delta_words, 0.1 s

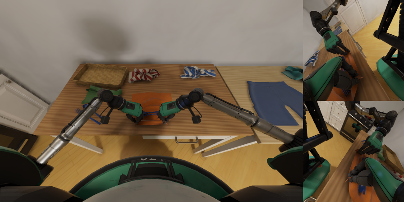R 73 513 231, -4 100 -8, -100 -4 1, 0, tips 14 42 126, 24 50 126, 4 51 127, -10 43 56, -22 42 51. L -78 512 230, 4 100 -7, -100 4 0, 0, tips 15 -34 125, 23 -48 125, 8 -48 126, -10 -43 56, -22 -42 51. Base. Head 0 52. Camera 1376, 0 82 58, 100 0 0

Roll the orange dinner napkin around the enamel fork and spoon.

R up 8 away 10 tipnear 3t503524491i496490495m501487493r500500500l500500500 L left 1 up 8 away 9 tipnear 4t502478492i497509497m497510494r500500499l501500500 B500500500 E500500
